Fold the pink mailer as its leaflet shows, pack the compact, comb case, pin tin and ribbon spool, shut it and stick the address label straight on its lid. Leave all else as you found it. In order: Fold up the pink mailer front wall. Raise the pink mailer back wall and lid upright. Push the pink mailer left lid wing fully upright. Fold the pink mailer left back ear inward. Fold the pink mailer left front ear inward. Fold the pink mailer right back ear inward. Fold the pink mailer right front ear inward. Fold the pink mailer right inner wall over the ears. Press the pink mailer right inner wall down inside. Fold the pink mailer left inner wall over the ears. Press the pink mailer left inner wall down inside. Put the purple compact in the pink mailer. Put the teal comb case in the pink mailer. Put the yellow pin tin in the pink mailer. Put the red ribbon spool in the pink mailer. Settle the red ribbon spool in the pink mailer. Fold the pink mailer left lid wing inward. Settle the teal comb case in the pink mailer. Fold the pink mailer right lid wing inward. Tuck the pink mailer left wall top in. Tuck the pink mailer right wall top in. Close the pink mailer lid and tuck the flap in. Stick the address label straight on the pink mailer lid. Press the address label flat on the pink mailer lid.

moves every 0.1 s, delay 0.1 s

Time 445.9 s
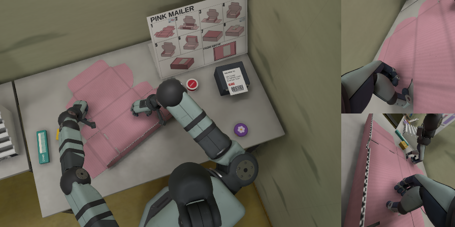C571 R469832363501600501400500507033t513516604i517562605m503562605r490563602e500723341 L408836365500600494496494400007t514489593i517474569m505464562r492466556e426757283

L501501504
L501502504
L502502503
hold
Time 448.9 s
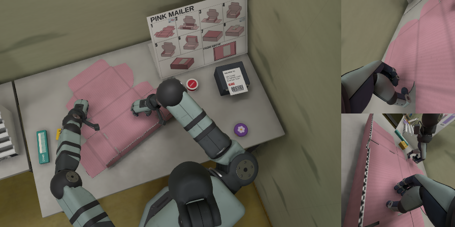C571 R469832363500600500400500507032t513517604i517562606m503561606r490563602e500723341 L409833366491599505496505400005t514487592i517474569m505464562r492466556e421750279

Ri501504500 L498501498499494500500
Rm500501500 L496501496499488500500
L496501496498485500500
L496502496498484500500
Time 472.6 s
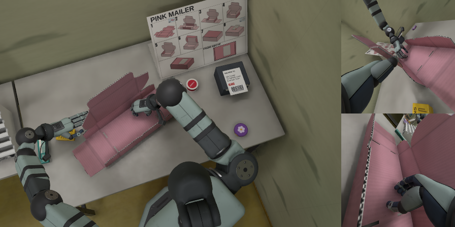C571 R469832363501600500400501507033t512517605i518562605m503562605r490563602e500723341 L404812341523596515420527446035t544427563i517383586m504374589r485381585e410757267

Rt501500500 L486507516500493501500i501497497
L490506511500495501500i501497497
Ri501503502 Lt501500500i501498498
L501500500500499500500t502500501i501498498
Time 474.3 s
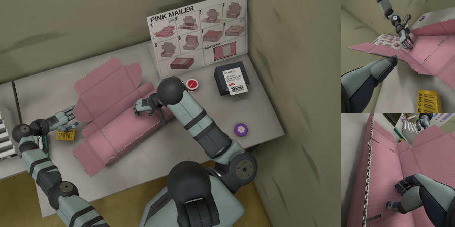C571 R474832366503600499401503514042t512514605i518570606m504567606r490566602e503721343 L399815347522596516425527439037t545426562i520378580m504374589r485381585e416765272

R529498518500511499500t500489500m500510500r500511500 L504498497t501500501
R528500518500511499500t500490500i499504500m500507499r500509500
R527500519500511499500
R527501519500510499500 Lt499500499
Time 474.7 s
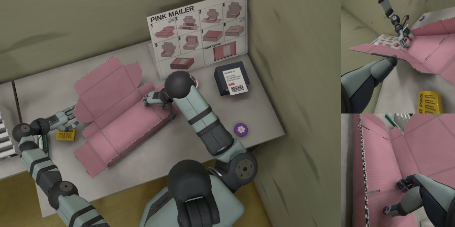C571 R486831374505600498405505529066t512501605i518580605m504579605r489579602e509720347 L399815348521596517425527439037t546426562i520379581m504374589r485381585e416764272

R527501519500510500500
R526502519500511500500
R524507518500510499500
R522511516500507498500 Lt501500501
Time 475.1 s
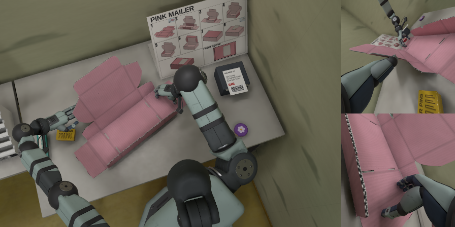C571 R497832382504600497410505544069t512499605i517580605m504581605r489580602e515721352 L399815348521596517425527439037t545426561i520379581m504374589r485381585e416764272

R516512509499504498500m498499501 Lt502500501
R510512504i499498500m498497502 Lt501500501i501497497
Rm498495503 Lt499500499
Ri499496501m497495503
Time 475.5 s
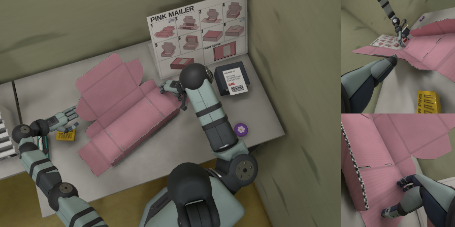C571 R500832385502600498412503547071t512499605i519582605m506583604r489580602e518723354 L399815347522596517425527439037t546426562i520378579m504374589r485381585e416765272

Rm497495503 Li501498497
Ri499497501 Lt500500501
R508512501m496495503 Lt501500501i501498497
R508513501 Li501498497
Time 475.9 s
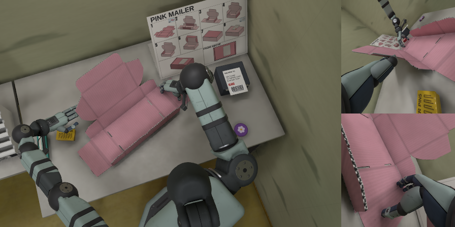C571 R500832385502600498412502547069t512499605i518580606m506581604r489580602e518723354 L399815347522596517425527439038t545426562i521376577m504374589r485381585e416765272

Ri498497500m496494503
Rm495494503 Lt499500499i502499497
Li502499497
Lt499500500i501498497
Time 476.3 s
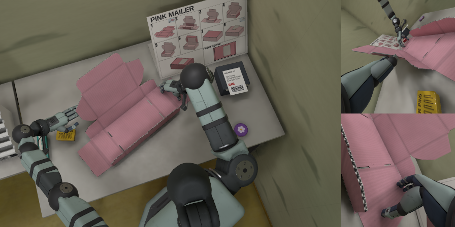C571 R500832386501600499412501547068t512499605i517579606m505581605r489580602e518723354 L399815347522596517425527439038t545426562i522375574m504374589r485381585e416765272

Ri500499500m495494503 Li501498497
Rm494494503 Lt501500501
Ri501500500 Lt502500501i501499497
Rm494494503
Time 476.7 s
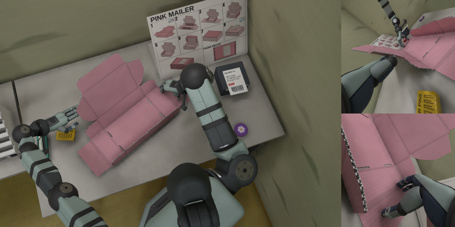C571 R500832386501600499412501547067t512499605i517578605m504580605r489580602e518723354 L399815347522596517425527439039t545426562i523373572m504374589r485381585e416765272

Ri501501500 Lt499500499i501499497
Ri500502500 Li502499497
Li502499497
Li501499497
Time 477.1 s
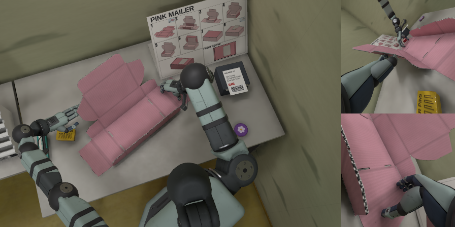C571 R500832386501600499412501547068t512499605i517579606m503580605r489580602e518723354 L399815347522596517425527439039t545426561i524373569m504374589r485381585e416765272

Lt501500501i501499497
R509512500 Lt502500501i501499497
R509509500498501495500 Lt501500501i501499497
R508505499 Lt499500499i501499497
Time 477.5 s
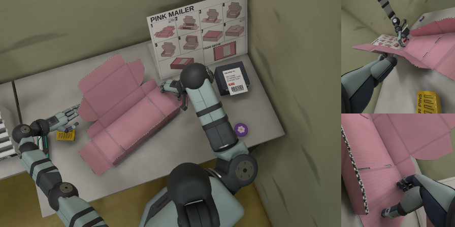C571 R500832386501600499412502547068t512499605i517580606m502580606r489580602e518722354 L399815347522596517425527439040t546426562i525372566m504374589r485381585e416765272

R507501499499501496500m497495502
R506498499
R507498501498501498500 Lt500500501i501500499
R508499503498503499500m500496500
